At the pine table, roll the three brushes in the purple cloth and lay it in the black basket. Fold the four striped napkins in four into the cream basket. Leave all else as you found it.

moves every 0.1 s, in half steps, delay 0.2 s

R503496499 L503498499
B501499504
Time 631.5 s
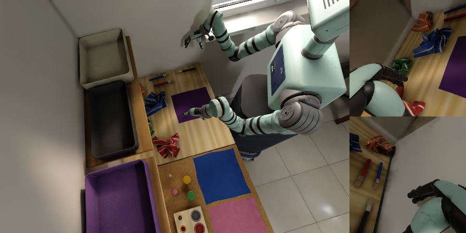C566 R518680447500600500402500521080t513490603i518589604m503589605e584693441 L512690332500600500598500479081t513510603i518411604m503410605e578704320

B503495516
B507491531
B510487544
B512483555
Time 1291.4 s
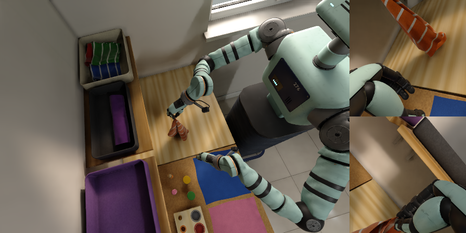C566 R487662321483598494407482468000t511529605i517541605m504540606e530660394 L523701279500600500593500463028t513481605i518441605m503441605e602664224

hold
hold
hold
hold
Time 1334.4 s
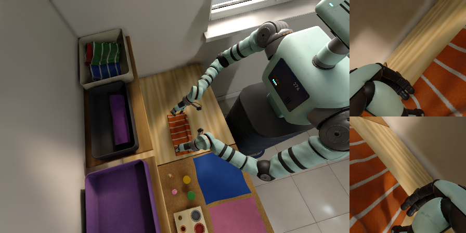C566 R488731356483598494407482468026t513520604i518559606m503559605e562689425 L494729298483598497597517515026t513480604i518441605m503442605e587688263

R513496504 L518496504
R513498504 L518496502
R514496503 L520498503
R514496503 L520498505
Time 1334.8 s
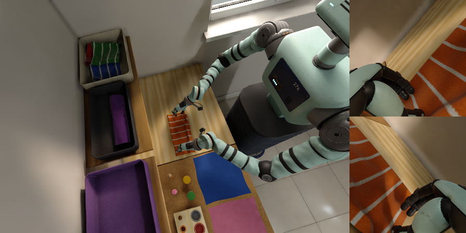C566 R491732357483598494407482468026t513520604i518559606m503559605e564689426 L497730299483598498597518515026t513480604i518441605m503442605e590689263

R514498503 L520498505
R514498503 L520496505
R514498503 L518496504
R512496502e502498507 L518498504
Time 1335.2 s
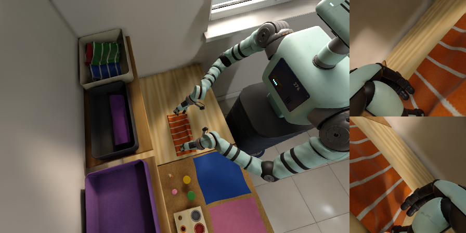C566 R493732357483598494407482468026t513520604i518559606m503559605e566690427 L501730300483598498597518515026t513480604i518441605m503442605e593691263

R514496503 L520498505
R514496503 L520496503
R514498503 L520498503
R514498503 L520498505
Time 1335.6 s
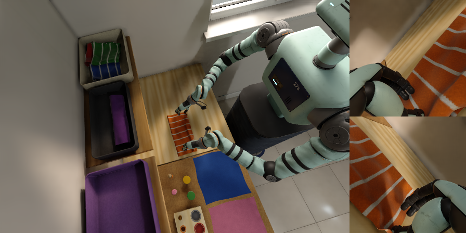C566 R496732358483598494407482468026t513520604i518559606m503559605e567690429 L504730301483598498597518515026t513480604i518441605m503442605e596692263

R514496503 L520496505
R514494503 L518494504
R514488503 L518488502e506500494
R512480502 L519480500
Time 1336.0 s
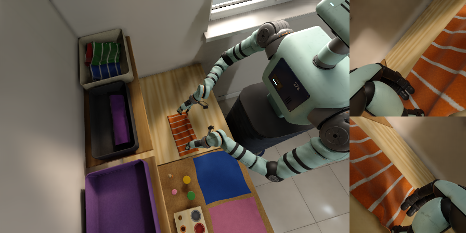C566 R499732359483598494407482468026t513520604i518559606m503559605e569690430 L508730302483598498597518515026t513480604i518441605m503442605e600694263

R513476500 L517478499
R513478500 L517478499
R508486501 L511486499
R504494499 L504494499
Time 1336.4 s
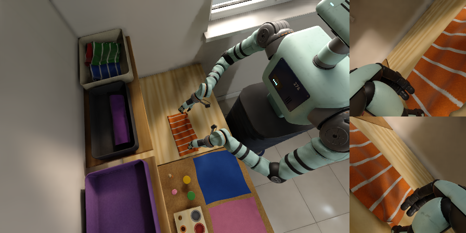C566 R501728359483598494407482468026t513520604i518559606m503559605e571690431 L512727302483598498597518515026t513480604i518441605m503442605e602694261

hold
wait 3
R501496498 L502496501
hold
hold
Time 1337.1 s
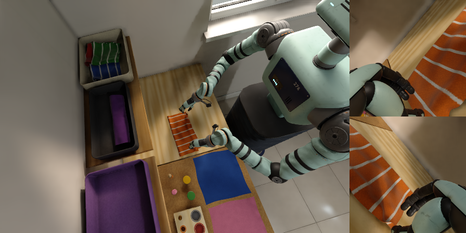C566 R502727359483598494407482468026t513520604i518559606m503559605e571691431 L513725302483598498597517515026t513480604i518441605m503442605e603694261

hold
R500490494500488500500t500494500i500506500m500506500 L506490494501504498500
R498484487503476499500m500507500 L510482489499510496500
R495482484503472497500 L509478486499512496500
R496484482501472496500 L507480485501512496500
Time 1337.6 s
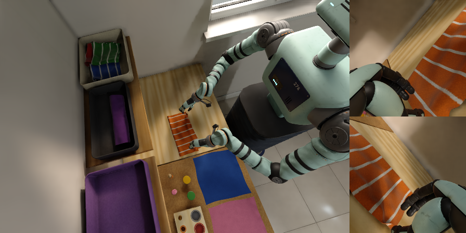C566 R502726358484598493408482464028t513519604i518560606m503559605e570690432 L514724301483599498598517514026t513480604i518441605m503442605e603694261

R497482484501472496500 L509480486501512496500
R496482486501472496500 L511478487499512496500
R496482486501472496500 L509478486499512496500
R495482484501472496500 L509478486499512496500
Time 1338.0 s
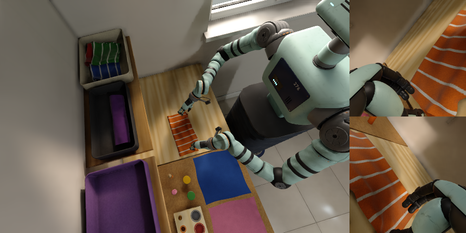C566 R501723355487599492418485445038t513514604i518565606m503565605e562684435 L515720298486599499599514505026t513480604i518441605m503442605e603692255

R495482484501472496500 L511480487502512494500
R496484482501472496500 L511480487502512494500
R497490478503470499500 L511480485499512496500
R498496476504468499500 L511482485499512497500
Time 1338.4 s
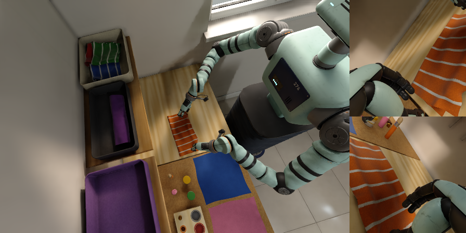C566 R499720351492599491431488429038t513514604i518565606m503565605e553676436 L517716295490599500599510496026t513480604i518441605m503442605e603689249

R498500476503468497500 L514484484499512497500
R498500476503470497500 L514484484501512498500
R498498474503470499500 L514484484501512496500
R496498473503468499500 L514484484499510496500
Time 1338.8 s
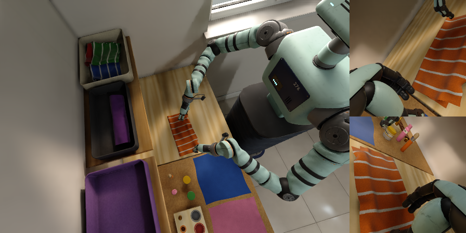C566 R498720346495600492450491414038t513514604i518565606m503565605e546670433 L520713292493600501599507486026t513480604i518441605m503442605e604686244

R496500473504468499500 L512484483499512497500
R498502474504468499500 L512484483499512497500
R498500474503470499500 L514484484499512496500
R498500474503470499500 L513486486499512496500
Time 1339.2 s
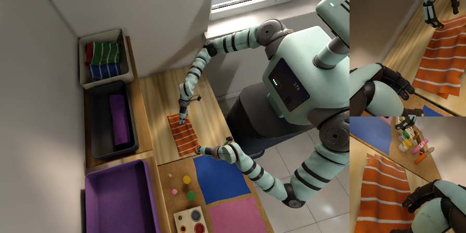C566 R497720341498600494472494404038t513514604i518565606m503565605e539667427 L523710288495600501597505477026t513480604i518441605m503442605e605682238

R496500473504468499500 L511484485501512498500
R496500473504468499500 L511484485501512498500
R498510474503468499500 L511488485499510497500
R498520474502470501500 L511490485499508497500
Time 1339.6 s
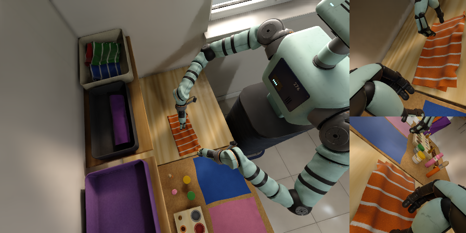C566 R496721335500600497496497400038t513514604i518565606m503565605e535665418 L525707285497600501595503468026t513480604i518441605m503442605e606678233

R499524477502470501500 L511492487499510497500
R499524478502470501500 L511492487499510497500
R501514485501482503500
hold
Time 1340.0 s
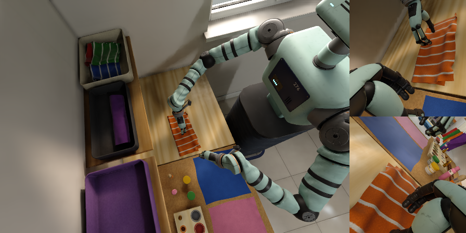C566 R495726329501600499520499402038t513514604i518565606m503565605e533666405 L527705281499600500592501461026t513480604i518441605m503442605e607674229

hold
R503496503500500500500 L503496503
hold
hold
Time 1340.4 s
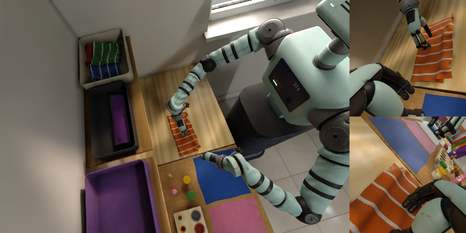C566 R495728327500600499528499404038t513514604i518565606m503565605e533666401 L528705280500600500591500459026t513480604i518441605m503442605e608673228

hold
R501496503
R501496504
hold
R501498503
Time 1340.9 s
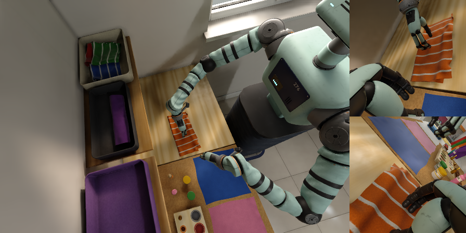C566 R495728327500600499528499404038t513514604i518565606m503565605e533666400 L528705280500600500591500459026t513480604i518441605m503442605e608673228

hold
hold
R502504501500498500500
R503512503500496500500
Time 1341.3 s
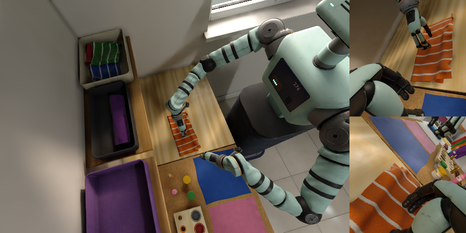C566 R495728328501600499528499404038t513514604i518565606m503565605e533666401 L528705280500600500591500459026t513480604i518441605m503442605e608673228

R503514503500496500500
R504514501500496500500
R504512501
R503508503
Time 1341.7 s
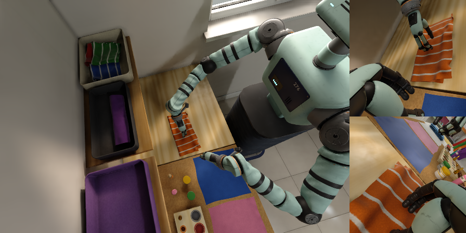C566 R495731328501600500530499405038t513514604i518565606m503565605e533667399 L528705280500600500591500459026t513480604i518441605m503442605e608673228

R501506503
R502506501
hold
hold
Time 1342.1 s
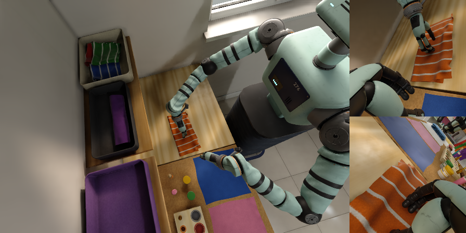C566 R495733328501600499531499405038t513514604i518565605m503565605e534668397 L528705280500600500591500459026t513480604i518441605m503442605e608673228

Ri500501500
hold
Rt500503500i500497500m500498500
Rt500505500i500495500m500496500
Rm500496500
Rt500505500i500495500m500496500
Ri500495500m500496500
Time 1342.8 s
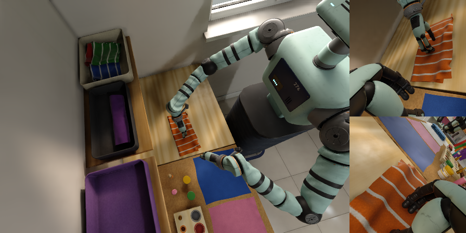C566 R495733328501600499531499405036t512515604i518563605m503564605e534668397 L528705280500600500591500459026t513480604i518441605m503442605e608673228

Rt500504500i500495500m500496500
Rt500504500i500495500m500496500
Rt500504500i500494500m500496500
Rt500504500i500494500m500496500
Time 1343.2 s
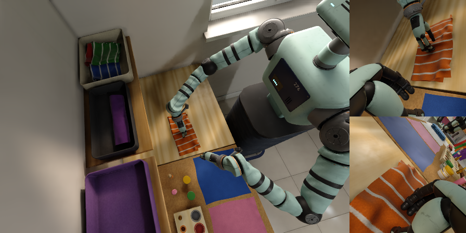C566 R495733328501600499531499405027t512519604i518558605m503559605e534668397 L528705280500600500591500459026t513480604i518441605m503442605e608673228

Rt500504500i500494500m500496500
Rt500505500i500494499m500496500
Ri500493499m500496500
Rt500505500i500494500m500496500
